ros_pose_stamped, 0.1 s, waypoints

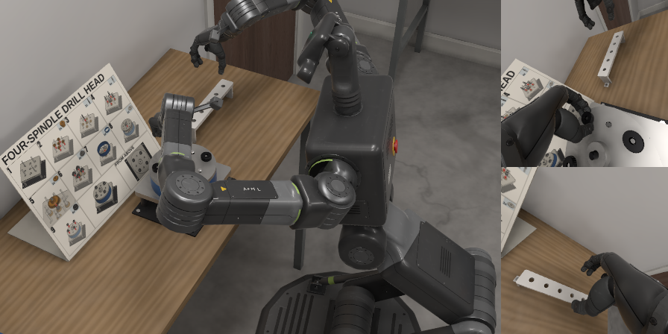R 461 -267 178, 0 2 -100, 94 -34 -1, 60, tips 14 9 124, 24 84 126, 6 84 125, -10 40 66, -21 40 59. L 474 13 128, 0 0 -100, -59 81 0, 18, tips 15 -28 124, 23 -62 126, 7 -62 126, -10 -43 55, -22 -42 50. Camera -45 1357 1391, 17 -71 -68, -97 -23 0
right_pose: {position: {x: 0.4611, y: -0.2670, z: 0.1782}, orientation: {x: -0.819, y: -0.573, z: -0.005, w: 0.011}}
right_gripper: {position: 0.0600}
right_thumb: {thumb_x: 0.0145, thumb_y: 0.0091, thumb_z: 0.1243}
right_index: {index_x: 0.0239, index_y: 0.0844, index_z: 0.1255}
right_middle: {middle_x: 0.0062, middle_y: 0.0839, middle_z: 0.1252}
right_ring: {ring_x: -0.0097, ring_y: 0.0398, ring_z: 0.0660}
right_little: {little_x: -0.0213, little_y: 0.0396, little_z: 0.0592}
left_pose: {position: {x: 0.4743, y: 0.0133, z: 0.1279}, orientation: {x: 0.310, y: -0.951, z: -0.001, w: 0.002}}
left_gripper: {position: 0.0184}
left_thumb: {thumb_x: 0.0148, thumb_y: -0.0283, thumb_z: 0.1243}
left_index: {index_x: 0.0235, index_y: -0.0616, index_z: 0.1257}
left_middle: {middle_x: 0.0070, middle_y: -0.0618, middle_z: 0.1256}
left_ring: {ring_x: -0.0104, ring_y: -0.0434, ring_z: 0.0553}
left_little: {little_x: -0.0221, little_y: -0.0417, little_z: 0.0505}

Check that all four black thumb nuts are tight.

right_pose: {position: {x: 0.4612, y: -0.2676, z: 0.1781}, orientation: {x: -0.816, y: -0.578, z: -0.005, w: 0.010}}
right_gripper: {position: 0.0603}
right_thumb: {thumb_x: 0.0146, thumb_y: 0.0094, thumb_z: 0.1243}
right_index: {index_x: 0.0232, index_y: 0.0846, index_z: 0.1255}
right_middle: {middle_x: 0.0061, middle_y: 0.0838, middle_z: 0.1253}
right_ring: {ring_x: -0.0097, ring_y: 0.0399, ring_z: 0.0660}
right_little: {little_x: -0.0212, little_y: 0.0395, little_z: 0.0592}
left_pose: {position: {x: 0.4739, y: 0.0138, z: 0.1277}, orientation: {x: 0.313, y: -0.950, z: -0.002, w: 0.002}}
left_gripper: {position: 0.0026}
left_thumb: {thumb_x: 0.0188, thumb_y: -0.0593, thumb_z: 0.1123}
left_index: {index_x: 0.0205, index_y: -0.0416, index_z: 0.1177}
left_middle: {middle_x: 0.0060, middle_y: -0.0508, middle_z: 0.1206}
left_ring: {ring_x: -0.0099, ring_y: -0.0422, ring_z: 0.0565}
left_little: {little_x: -0.0217, little_y: -0.0416, little_z: 0.0505}
